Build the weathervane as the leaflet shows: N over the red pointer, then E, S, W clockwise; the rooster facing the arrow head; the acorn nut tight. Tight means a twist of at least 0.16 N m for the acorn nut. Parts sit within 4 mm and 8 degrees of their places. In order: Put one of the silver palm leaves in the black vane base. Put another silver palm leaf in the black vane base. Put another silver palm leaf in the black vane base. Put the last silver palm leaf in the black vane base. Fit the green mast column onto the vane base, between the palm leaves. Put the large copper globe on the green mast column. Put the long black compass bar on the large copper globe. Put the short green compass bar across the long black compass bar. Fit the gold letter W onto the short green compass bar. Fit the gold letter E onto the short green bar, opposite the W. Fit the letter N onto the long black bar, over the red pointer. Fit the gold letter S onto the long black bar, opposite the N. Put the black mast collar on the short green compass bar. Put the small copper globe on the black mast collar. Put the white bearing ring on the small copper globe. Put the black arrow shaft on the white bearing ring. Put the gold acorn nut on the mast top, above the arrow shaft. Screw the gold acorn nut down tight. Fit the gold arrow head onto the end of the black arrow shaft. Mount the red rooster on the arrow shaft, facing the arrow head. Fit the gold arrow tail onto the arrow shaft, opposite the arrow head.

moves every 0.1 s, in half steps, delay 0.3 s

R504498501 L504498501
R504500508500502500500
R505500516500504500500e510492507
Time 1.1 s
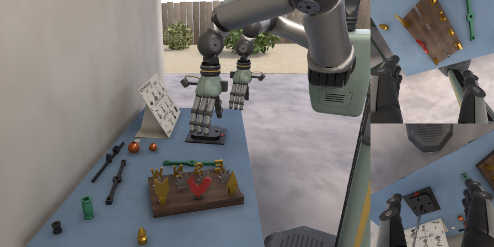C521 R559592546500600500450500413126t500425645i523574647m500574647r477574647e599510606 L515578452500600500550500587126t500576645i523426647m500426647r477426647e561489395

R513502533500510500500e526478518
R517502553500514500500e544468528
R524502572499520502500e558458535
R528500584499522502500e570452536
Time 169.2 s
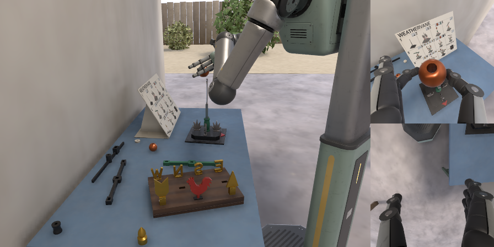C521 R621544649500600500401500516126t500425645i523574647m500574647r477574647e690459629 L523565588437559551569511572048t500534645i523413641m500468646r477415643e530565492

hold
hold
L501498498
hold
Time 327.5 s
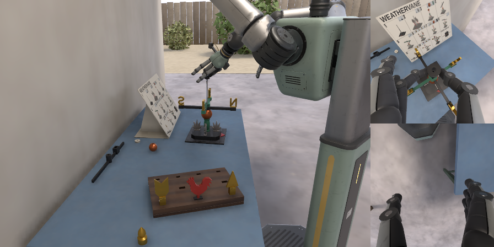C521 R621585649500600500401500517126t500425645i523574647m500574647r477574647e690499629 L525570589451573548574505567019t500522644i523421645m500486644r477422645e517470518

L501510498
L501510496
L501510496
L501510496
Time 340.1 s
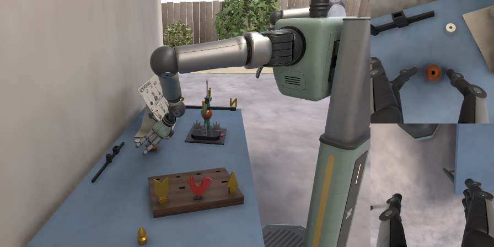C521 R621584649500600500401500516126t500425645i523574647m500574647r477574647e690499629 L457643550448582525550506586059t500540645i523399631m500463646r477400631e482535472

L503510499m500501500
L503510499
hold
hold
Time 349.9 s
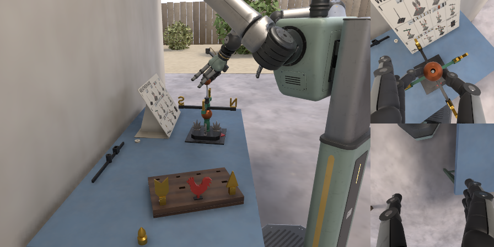C521 R621584649500600500401500516126t500425645i523574647m500574647r477574647e690499629 L525578589455582537569506572033t500527644i523412641m500477646r477421645e516475522

L499512496
L499510496
L501508496
L501508496
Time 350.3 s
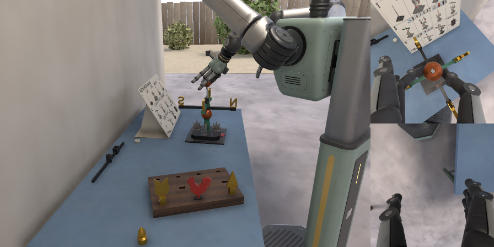C521 R621585649500600500401500516126t500425645i523574647m500574647r477574647e690499629 L525580589455582537569506572033t500527644i523412641m500477646r477421645e516476523

L499510497
L499510497
L501510496
L501508496
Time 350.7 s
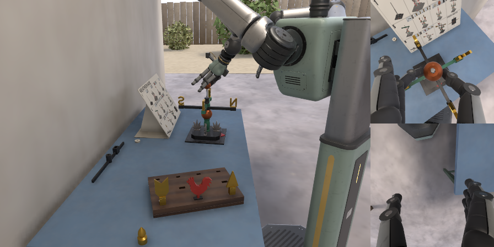C521 R621584649500600500401500516126t500425645i523574647m500574647r477574647e690499629 L525583589455582537569506572033t500527644i523412641m500477646r477421645e515478524

L499508497
L499510497e499504504
L499510496e500504506
L499510496e498506506
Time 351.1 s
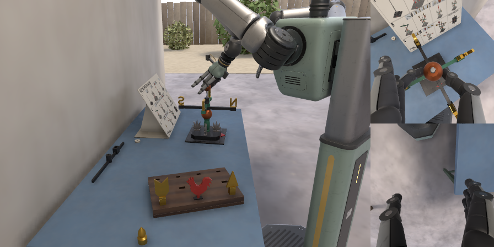C521 R621585649500600500401500516126t500425645i523574647m500574647r477574647e690499629 L525585589455582537569506572033t500527644i523412641m500477646r477421645e515479526

L501510496e498508506
L501510496e498508506
L501508498e496508505
L501508498e496508505
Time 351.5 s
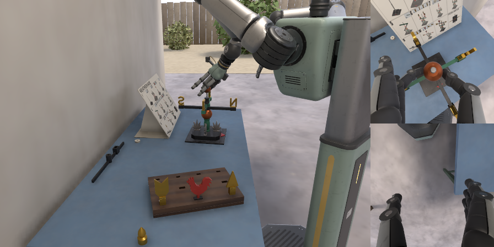C521 R621585649500600500401500516126t500425645i523574647m500574647r477574647e690499629 L525588589455582537569506572033t500527644i523412641m500477646r477421645e516480527

L499510497e498508506
L499510496e498508506
L501510496e496508505
L501510496e496508505
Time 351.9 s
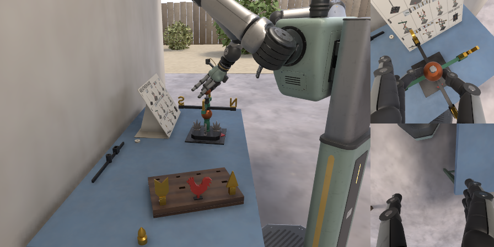C521 R621585649500600500401500516126t500425645i523574647m500574647r477574647e690499629 L525590589455582537569506572033t500527644i523412641m500477646r477421645e516482528

L499510497e496508505
L499508497e496506505
L499506496e497504503
hold
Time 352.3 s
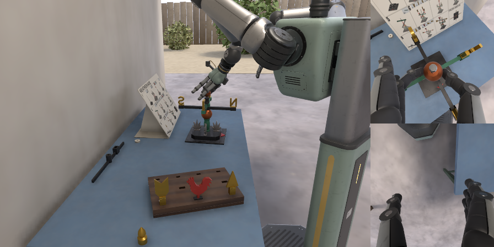C521 R621584649500600500401500516126t500425645i523574647m500574647r477574647e690499629 L525593589455582537569506572033t500527644i523412641m500477646r477421645e515483529

L501502496
hold
hold
hold
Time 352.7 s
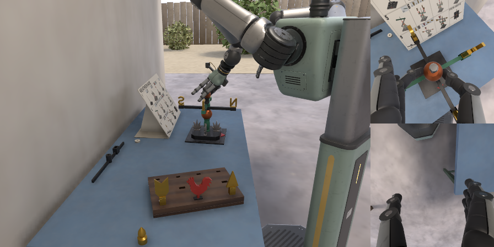C521 R621585649500600500401500516126t500425645i523574647m500574647r477574647e690499629 L525594589455582537569506572033t500527644i523412641m500477646r477421645e515484530

hold
Lt500491498i500499500m500513497
Lt500501500m500501500
Lm500499500
Li500500501
Lt500501500i500502501
Li500501500m500499500
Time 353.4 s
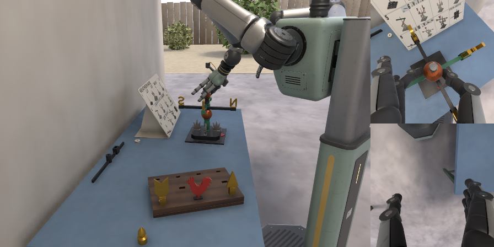C521 R621585649500600500401500516126t500425645i523574647m500574647r477574647e690499629 L525594589455581537569506572035t500528645i523412641m500476647r477421645e516484530

Lt500505500i500499499m500495500r500498499
Lt500510500i500494496m500489500r500488493
Lt500512500i500488492m500488500r500486492
Lt500509500i500483487m500491500r500486492
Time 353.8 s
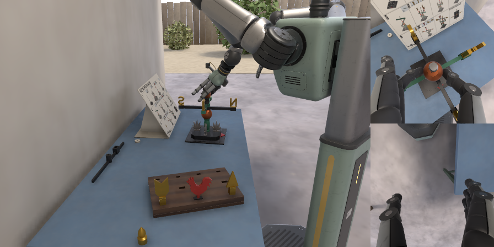C521 R621585649500600500401500516126t500425645i523574647m500574647r477574647e690499629 L525594589455582537569506572038t500530645i523417643m500474646r477421645e515484530

Lt500504500i500486489r500488492
Lr500490492
Li500494495
Li500494495
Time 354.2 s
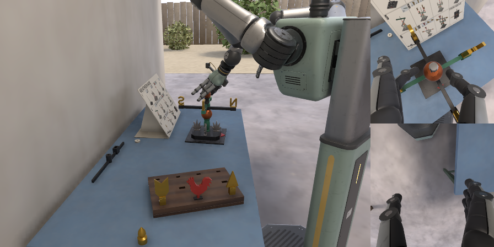C521 R621584649500600500401500516126t500425645i523574647m500574647r477574647e690499629 L525594589455582537569506572060t500540645i523406636m500463647r477406636e516484530

Li500494495
Lr500496496
hold
L501496496
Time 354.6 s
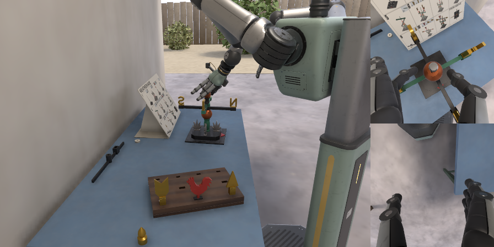C521 R621584649500600500401500516126t500425645i523574647m500574647r477574647e690499629 L525594589455582537569506572061t500540645i523401632m500462647r477401633e516484530

L502488494
L505476491
L513462485
L520450475
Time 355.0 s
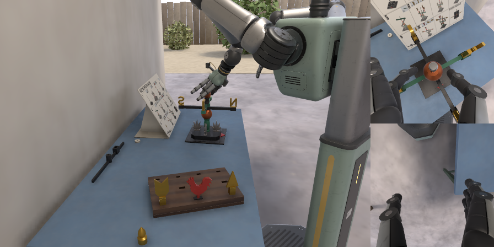C521 R621585649500600500401500516126t500425645i523574647m500574647r477574647e690499629 L525593589455582537569506572061t500540645i523398629m500462647r477401633e516483530

L531444459
L516450448
L477466440498500499500e471474437
L441482440t500498500m500503500e448490419
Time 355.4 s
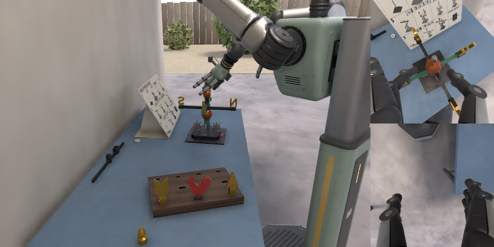C521 R621585649500600500401500516126t500425645i523574647m500574647r477574647e690499629 L530583584455582537569506572061t500540645i523398629m500462647r477401633e518476525

L425494445497502497500t500495500i500501501m500508499r500498498e439506414
L423500451496502499500t500499500i500500499m500501500r500496496
L425502452t500499500m500499500r500498498
L428506457496500499500m500498500r500495496
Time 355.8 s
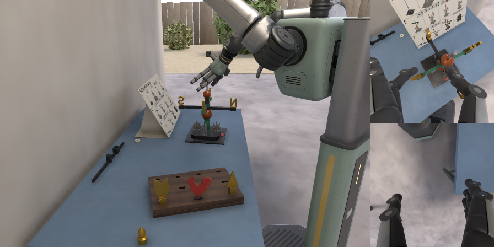C521 R621584649500600500401500516126t500425645i523574647m500574647r477574647e690499629 L520579572456582536570506571057t500539645i523398630m500464646r477402633e509473509

L422512461i500498498e444550411
L418522466498502499500t500498500m500503500e444568416
L419532471496502499500t500495499i500498498m500508499r500499499e448580423
L423538478t500499500i500496496m500501500r500498498e458580434
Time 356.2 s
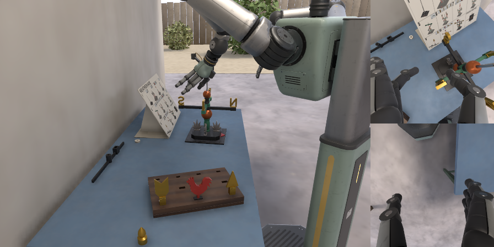C521 R621585649500600500401500517126t500425645i523574647m500574647r477574647e690499629 L503580563457584534571507571056t500538645i523401633m500464646r477400632e496481489

L426546483499502497500i500498498e465582443
L426546488497502497500t500500501i500495496r500497497e475574452
L428544488e483568459
L427546486498502499500i500497497r500497497e489564461
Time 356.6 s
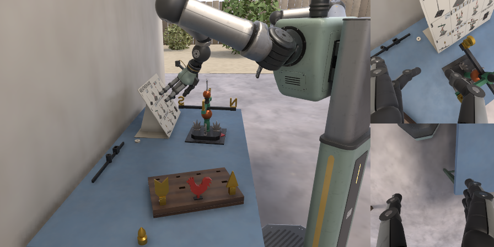C521 R621584649500600500401500516126t500425645i523574647m500574647r477574647e690499629 L486589558460585533572507569051t500536644i523402633m500467646r477400631e486498473

L423548486498502499500i500497497r500496497e493548469
L424550489499502497500t500499500i500497497m500501501
L426552494499502497500i500497498r500498498
L430554501497502497500t500498500i500496497m500502500
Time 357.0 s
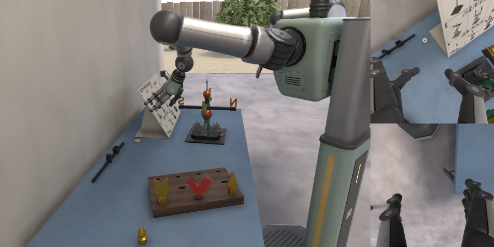C521 R621584649500600500401500516126t500425645i523574647m500574647r477574647e690499629 L469600556461587531573508568052t500536645i523401633m500466646r477399631e484511465

L432554510t500499500m500501500
L435554520499500497500t500499500m500501500
L438552531497500497500
L441552542497500497500t500497499m500503499
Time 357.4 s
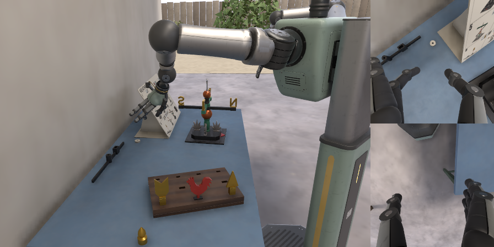C521 R621584649500600500401500516126t500425645i523574647m500574647r477574647e690499629 L453612556464588530574508567050t500535645i523398630m500467647r477397629e483517467

L447554550497500497500t500499500i500498498m500501500
L457556552497500497500t500498500i500499499m500503500
L464558549t500499500i500498498m500500501
L474556542498500499500
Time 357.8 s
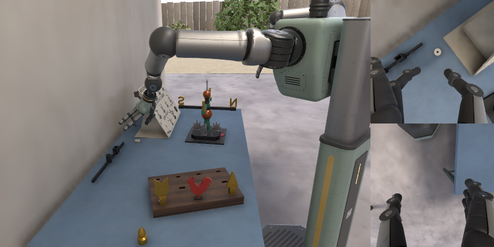C521 R621584649500600500401500516126t500425645i523574647m500574647r477574647e690499629 L439625565467590527574507567047t500533645i523399631m500469646r477397629e482522482

L489552530m500499500
L498538518i500497497
L501524509
L503512505
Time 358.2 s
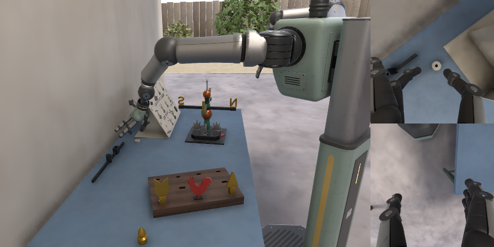C521 R621584649500600500401500516126t500425645i523574647m500574647r477574647e690499629 L433637574468591525575508566046t500533645i523399631m500469647r477397629e484531498

hold
hold
hold
hold
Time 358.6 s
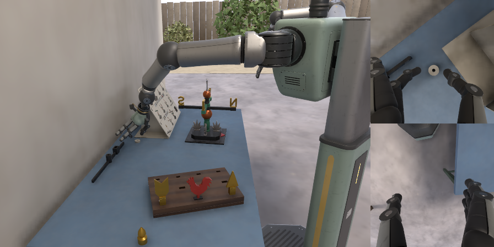C521 R621584649500600500401500516126t500425645i523574647m500574647r477574647e690499629 L433641576468591526574508566046t500533645i523399631m500469647r477397629e485534500

hold
L503496499
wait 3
L503502499t500498500i500498498m500503499
L503506499t500495499i500500499m500508498r500503503
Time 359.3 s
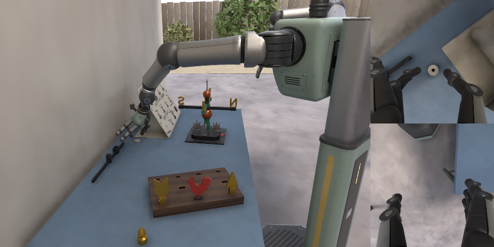C521 R621584649500600500401500516126t500425645i523574647m500574647r477574647e690499629 L433641576468591526574508566046t500533645i523399631m500469647r477397629e485534500

L503508499t500499500i500498498m500502500r500501500
L501508498m500499501
L501510498i500497498r500499499
L503510499r500498498
L503508497i500497497m500499500
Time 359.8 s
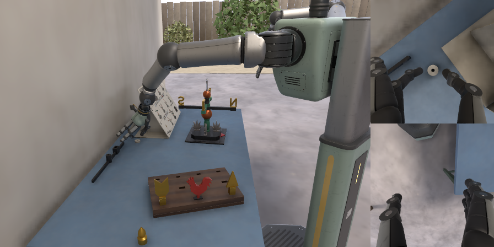C521 R621584649500600500401500516126t500425645i523574647m500574647r477574647e690499629 L434643576468591526574508566040t500530645i523401633m500473646r477399631e485535501

L501508496r500496496
L499510497r500496496
L501510498
L503508499
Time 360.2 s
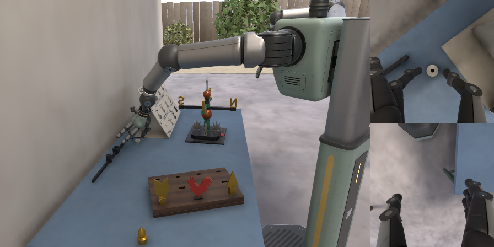C521 R621584649500600500401500516126t500425645i523574647m500574647r477574647e690499629 L434645576468591526574508566043t500531645i523399630m500471647r477401633e486537501

L501506498
L501506498
L501498498
hold
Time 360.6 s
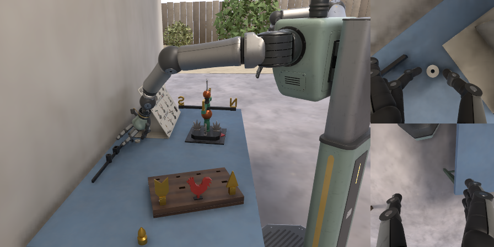C521 R621584649500600500401500516126t500425645i523574647m500574647r477574647e690499629 L434647576468591526574508566043t500531645i523398629m500470647r477401633e486538502

L501498498
hold
hold
hold
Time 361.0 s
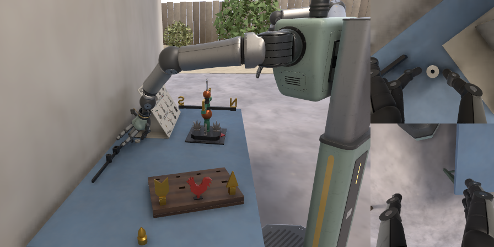C521 R621584649500600500401500516126t500425645i523574647m500574647r477574647e690499629 L433648576468591526574508566043t500531645i523398629m500470647r477401633e486538502

Lt500499500m500501500
L501500498503500497500m500502500
L501502498506500494500t500494499i500502502m500510498r500497498
L499502496506500494500t500488497i500506505m500519494r500501500
L499502496t500483496i500506505m500524492r500504503
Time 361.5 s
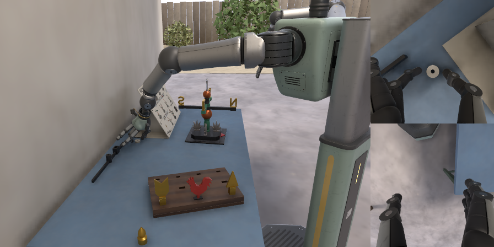C521 R621584649500600500401500516126t500425645i523574647m500574647r477574647e690499629 L434648576469591526574507566042t500531645i523398629m500471647r477401633e486538502

L501502498t500502501i500498498m500494502r500497497
Lm500486504r500495496
Lt500508502m500483505
Lt500505501m500491502
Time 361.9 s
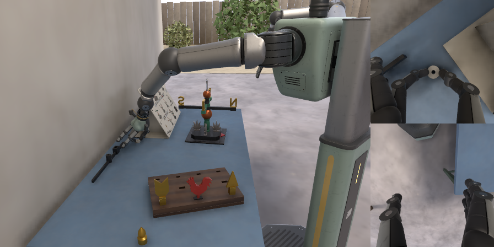C521 R621584649500600500401500516126t500425645i523574647m500574647r477574647e690499629 L433648576471591529575503567019t500522643i523402633m500486643r477403633e486539500

Lt500505501m500499500
Lt500505501
Lt500506502
hold
